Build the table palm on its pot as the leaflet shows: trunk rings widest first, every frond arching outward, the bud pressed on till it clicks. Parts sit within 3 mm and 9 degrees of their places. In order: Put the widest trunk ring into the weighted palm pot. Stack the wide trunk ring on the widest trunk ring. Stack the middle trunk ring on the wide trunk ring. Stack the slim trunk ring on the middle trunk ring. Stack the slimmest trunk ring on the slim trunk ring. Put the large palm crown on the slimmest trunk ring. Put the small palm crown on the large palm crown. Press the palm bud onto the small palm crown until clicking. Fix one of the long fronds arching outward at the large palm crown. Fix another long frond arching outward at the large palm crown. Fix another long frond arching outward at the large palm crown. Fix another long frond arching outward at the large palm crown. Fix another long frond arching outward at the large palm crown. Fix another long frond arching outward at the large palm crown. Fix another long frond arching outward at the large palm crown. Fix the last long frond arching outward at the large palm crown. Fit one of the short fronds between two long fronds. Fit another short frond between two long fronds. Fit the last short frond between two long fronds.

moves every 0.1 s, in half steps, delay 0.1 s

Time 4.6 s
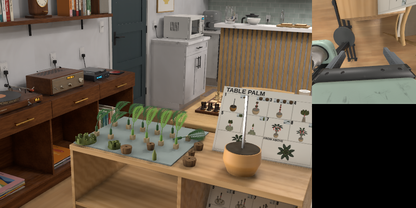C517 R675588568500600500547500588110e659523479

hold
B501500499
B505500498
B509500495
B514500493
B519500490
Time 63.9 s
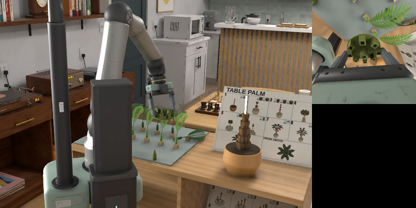C517 R515630647517594471585501553094e470525597

R592466468498512499500
R592466468498512499500
R593464467500512500500e533506498
R592462466500512500500
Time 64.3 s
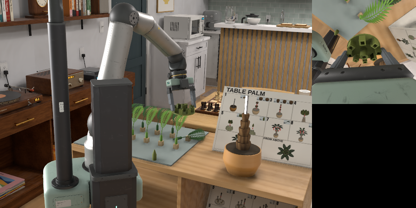C517 R536622640515594469590500544094e475526597

R591460463501512498500
R586460463499510497500
R586456460498510499500
R586454460500510500500
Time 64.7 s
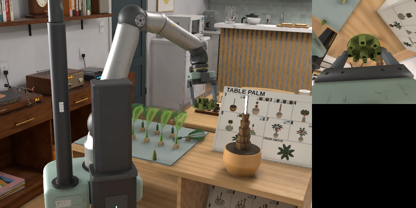C517 R556613632512594468593500536094e482528597

R580450457500508500500
R577446455501508498500
R571444457501506498500
R559440459498506499500
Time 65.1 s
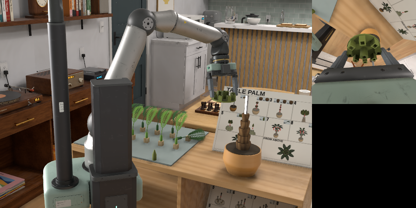C517 R574602623510594468596500529094e490531598

R544444465498506499500
R528458474
R514474483
R506488494
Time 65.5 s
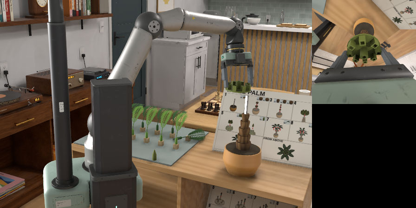C517 R584591615509594467597500526094e496533598

hold
hold
hold
R504502480
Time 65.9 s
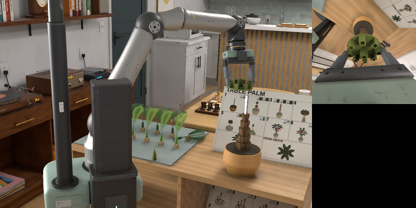C517 R585589614509594467597500526094e496533598

R511502456500502500500
R515504440
R517508441
R512508454
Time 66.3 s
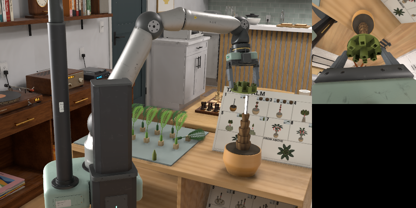C517 R587590604509594467597500525094e496532595

R507508470
R503510486
R502516496
R500518500
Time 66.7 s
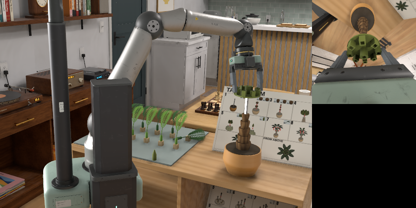C517 R589592599509594467597500525094e497532593

R500520500
R500534500
R499550502
R499558502
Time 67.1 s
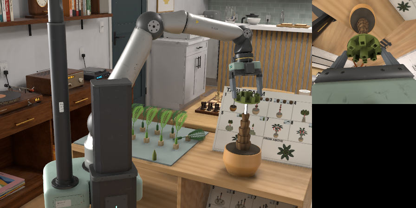C517 R589599599509594467597500525094e497532593

R500556500
R500544500
R500528500
R500512500
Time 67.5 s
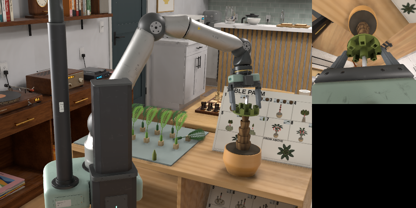C517 R589610599509594467597500525094e499533594

hold
hold
R500502500500500500514
R500502500500500500512
hold
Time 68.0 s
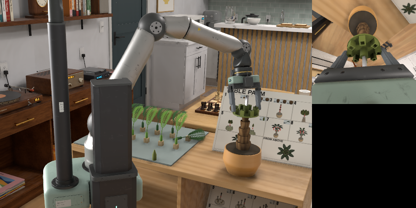C517 R589611599509594467597500525096e499534595

hold
R498488504
R496470511
R484460525500502500500
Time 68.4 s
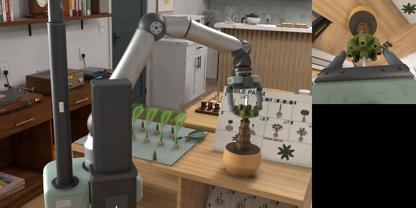C517 R589610599509594467597500525106e499533595

R463464539500506500500
R440480547500510500500
R421502548499516502500
R411520547499520502500
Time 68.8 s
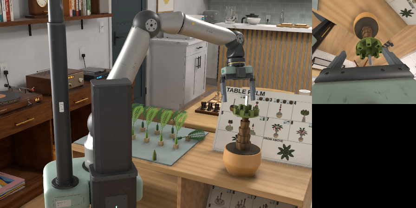C517 R581603607508594467598500521106e493531595

R408530543500522500500
R408536539500524500500
R409540537501526503500
R409542537501528503464
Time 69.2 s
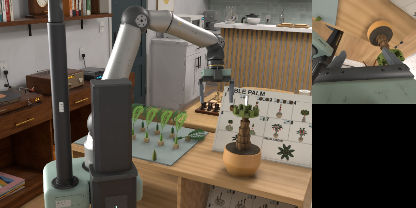C517 R561609617502594466600499504106e483528595

R408542534500528500500
R409544532500528500500
R409544532501528503500
R410544531501528503500
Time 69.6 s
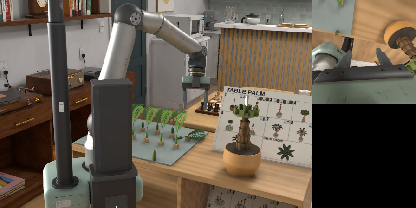C517 R540619624495594466599500483070e477526595

R409546532500526500500
R409546532500524500500e491498500
R410546531502522501500
R411546529502518501500
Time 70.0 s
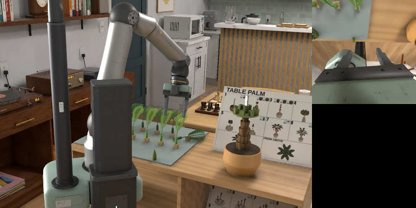C517 R520629632488594468593500464070e474525596

R410546531502514501500
R410546531499510502500
R411546529
R411546529
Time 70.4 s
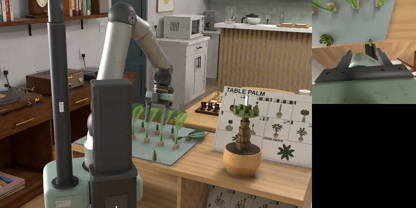C517 R500639638484594469589500453070e472526598

R409544528502500501500
R409542528
R409542528
R412540527
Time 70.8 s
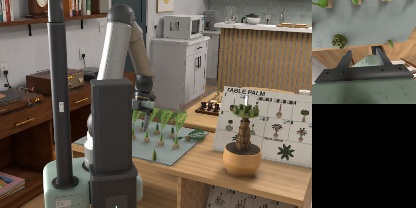C517 R480649644484594469588500453070e471527605

R418536526
R429530521
R447520517
R469512511
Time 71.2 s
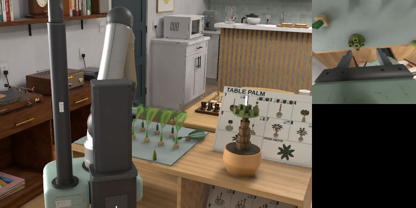C517 R462658650484594469588500453070e469530614

hold
R497500501
hold
hold
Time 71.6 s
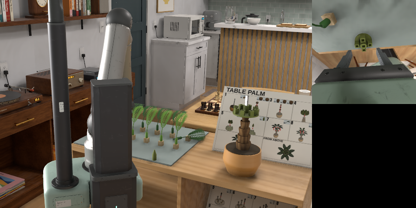C517 R458659651484594470588500453070e468531616

R501520498
R501540498
R500544500501500498500
R498538499
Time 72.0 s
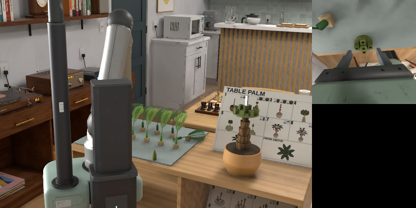C517 R458663651483594470588500453070e469533619

R498522499
R500508500
hold
hold
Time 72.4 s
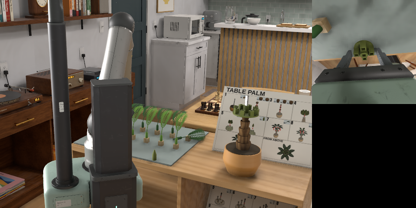C517 R458669651484594470588500453070e470535624

R499500502500500500460
R500500500500500500460
R500500500500500500460
R500500500500500500490
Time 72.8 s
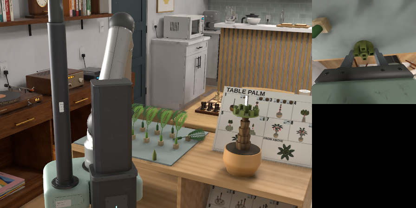C517 R458669651484594470588500453056e470535624

R500498500500500500490
R504484502500498500490
R509470505e506488476
R534464509500496500500e512488474
R562462511500492500500
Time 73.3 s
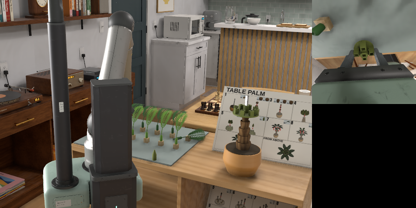C517 R458665652485594470589500454056e470533621

R579456505500486500500
R591452497500482500500
R593450489500482500500
R592450482498480499500
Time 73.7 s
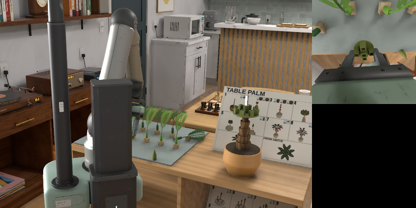C517 R475656653487594469593501463056e473531614

R592450477498478499500
R591452475498476499500
R591452470498474499500
R591452468500474500500
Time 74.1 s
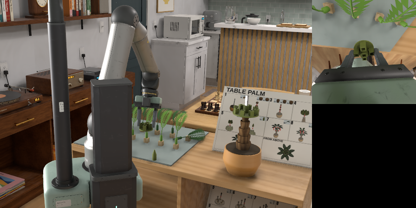C517 R495645648492594467598501479056e474528606

R589450467501474498500
R587450466499472497500
R587452466498472499500
R588452464500472500500
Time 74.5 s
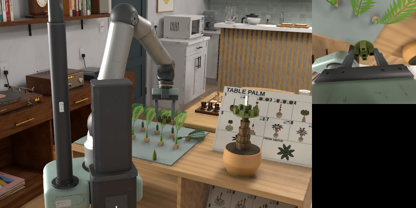C517 R515633640500594466600500499056e474526599

R587452461500474500500
R586452460499472497500
R586452460498472499500
R585450457500474500500
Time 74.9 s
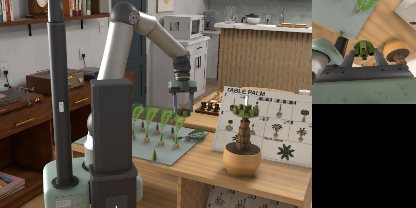C517 R535623632507594467598500521056e474525594

R585450457501474498500
R583450457499474497500
R582448458498476499500
R582448458500478500500
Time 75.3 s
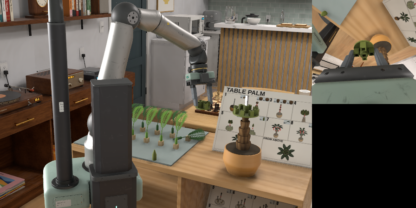C517 R553612622513594469592500540056e476525592

R580448457500480500500
R578446458500482500500
R573446462501484498500
R564448467499486497500
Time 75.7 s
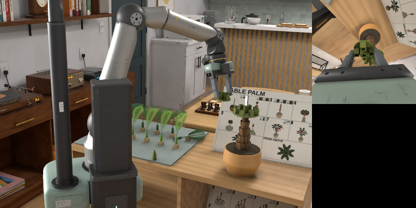C517 R571600613517594472584501554056e481526591

R548456474498490499500e524508493
R533468486500494500500
R515484493
R503494499
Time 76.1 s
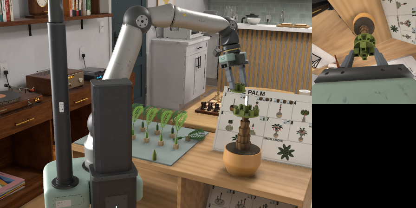C517 R583590607520594473580500560056e487528590

hold
hold
R514502483
R527504467
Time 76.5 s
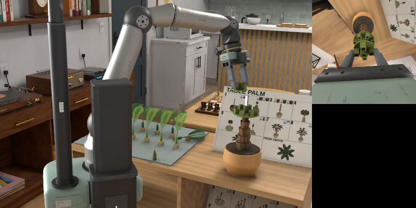C517 R583589607520594473580500561056e487528590

R530508462
R523510470499500497500
R514514483
R505516496
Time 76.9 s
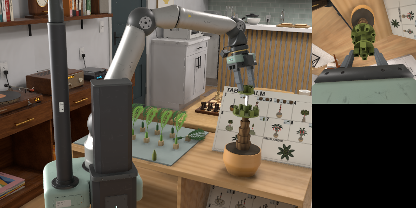C517 R589591600521594473580500560056e490529589

R500516500
R498520499
R500530500
R501538503
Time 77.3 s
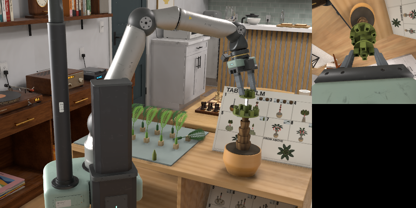C517 R589595599521594473580500560056e490529590

R499534502
R500526500
R500514500
R500504500
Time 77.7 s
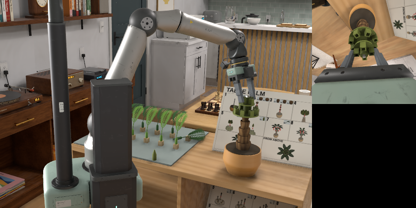C517 R589602599521594473580500560056e491529590

hold
hold
R500500500500500500514
R500500500500500500512
hold
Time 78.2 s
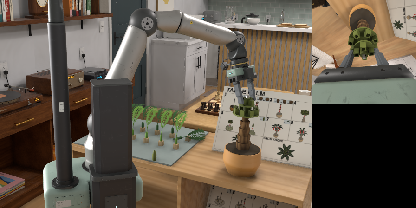C517 R589602599521594473580500561070e491529590

hold
R496490503
R492470510
R476462519498504499500
